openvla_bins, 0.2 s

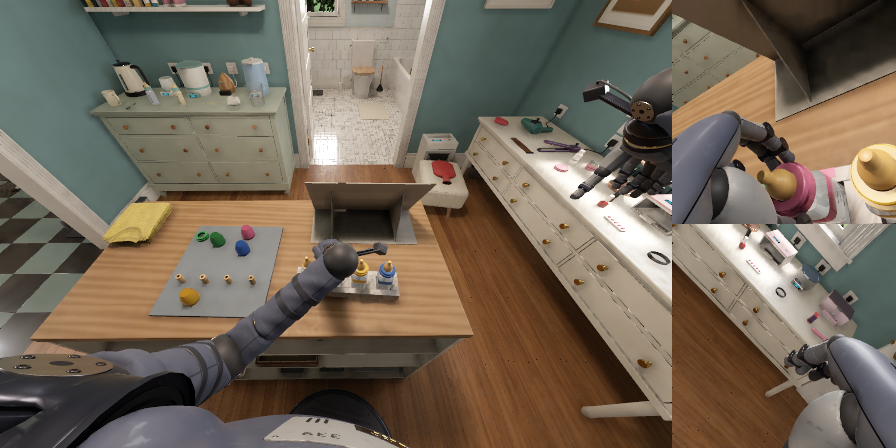R 556 -72 472, 0 68 74, 97 -17 15, 96, tips 15 -12 123, 21 106 124, 4 106 125, -13 107 122, -28 104 102. L -6 124 673, 0 66 75, 28 72 -63, 45, tips 15 -16 125, 23 -76 126, 7 -76 126, -10 -40 66, -22 -39 60. Base. Camera 706, 0 -67 -74

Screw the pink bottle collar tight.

128 128 128 128 128 128 255 128 128 128 128 128 128 128 128 128 128 128 128 128 128 128 128 128 128 128 128 128 75 128 130 127 128 130 128 128 130 128 128 128 128 128 128 128 128 128 128
